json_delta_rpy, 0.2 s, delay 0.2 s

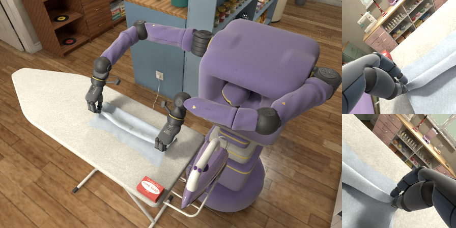R 535 -528 925, -1 0 -100, 100 1 -1, 0, tips 17 36 106, 26 48 107, 7 48 107. L 536 -165 927, 0 -1 -100, -100 -1 0, 0, tips 17 -35 106, 26 -47 107, 7 -47 107. Camera 976 160 1713, -56 -37 -74, -55 83 0

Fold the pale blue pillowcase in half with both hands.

{"right": {"position": {"x": 13.6, "y": 1.1, "z": -6.9}}, "left": {"position": {"x": 14.1, "y": 0.1, "z": -6.8}}}
